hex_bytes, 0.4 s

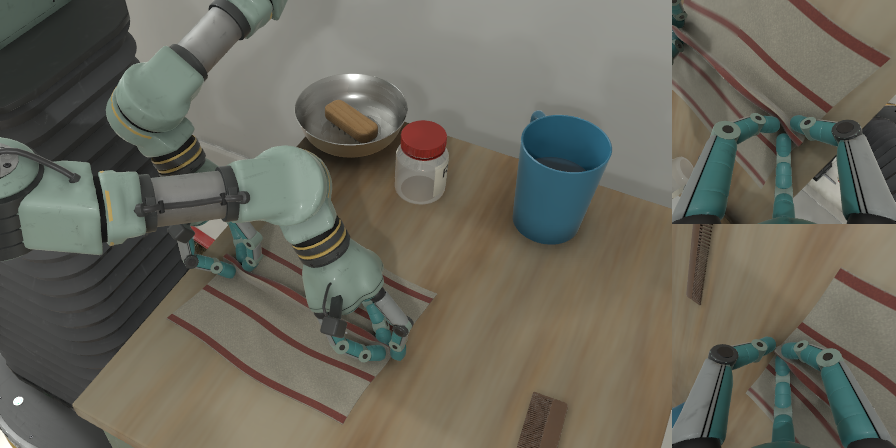R 36 744 485, 41 88 -26, -75 48 45, 9, tips 0 -20 147, 5 2 144, -11 4 146. L -142 743 617, 36 90 -25, -84 19 -51, 14, tips 0 17 143, 12 -7 142, -12 -8 142. Camera 759, -2 74 68, 100 2 0

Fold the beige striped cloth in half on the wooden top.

800800800800800800F5C8008008008008008008008008007FE80B8047E98097F2F598008588468847AD8727767B5863
